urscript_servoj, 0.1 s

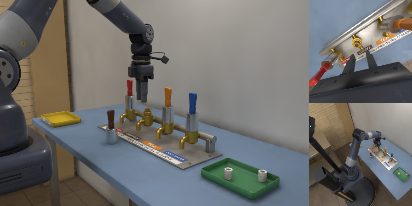R joints -14 46 74 0 60 -152, 560 121 141, -1 -1 -100, -25 -97 1, 34. Torso joints 531. Base. Camera -41 -728 360, 60 77 -22, 79 -61 0
servoj([-0.2366, 0.8021, 1.2957, -0.0019, 1.0551, -2.6553])
rq_move(176)
set_torso([0.531])
set_base([0.000, 0.000, 0.0000])

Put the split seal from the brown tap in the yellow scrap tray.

servoj([-0.2280, 0.8895, 1.2148, -0.0033, 1.0419, -2.6627])
set_base([0.000, 0.000, -0.0001])
